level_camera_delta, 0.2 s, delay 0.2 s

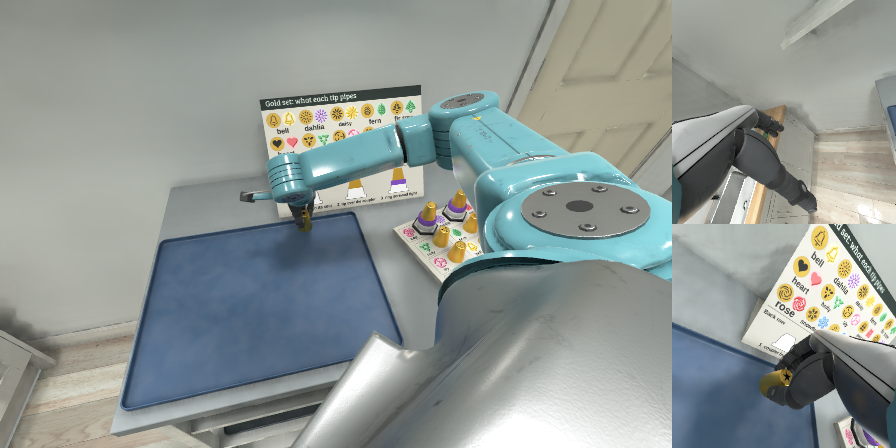R -78 506 511, 0 100 0, 15 0 99, 22, tips 15 27 124, 22 64 126, 4 65 126. L -506 -22 28, 0 100 0, 79 0 -62, 96, tips 15 12 123, 21 -106 124, 4 -106 125. Base. Head -52 46. Camera 1404, 0 72 69, 100 0 0

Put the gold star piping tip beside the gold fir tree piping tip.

R591491509500525499485t501512497i499491498m500495499 L500500500 B500500500
